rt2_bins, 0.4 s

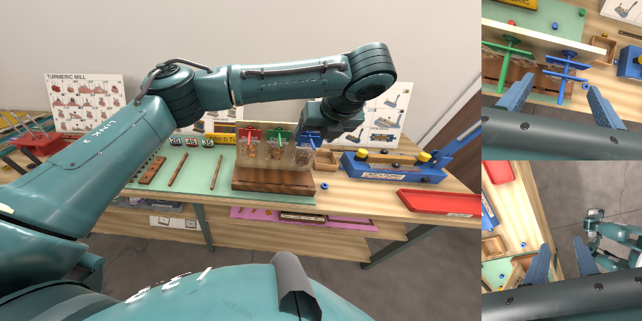R 366 -342 332, -1 0 -100, -99 -14 1, 35. L 518 -83 242, 50 6 -86, 14 -99 1, 79. Base. Head 14 42. Camera 111 20 487, 72 18 -67, 24 -97 0

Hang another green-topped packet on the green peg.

0 128 128 128 128 128 128 174 105 196 144 128 128 128 72 128 128 128 128 128
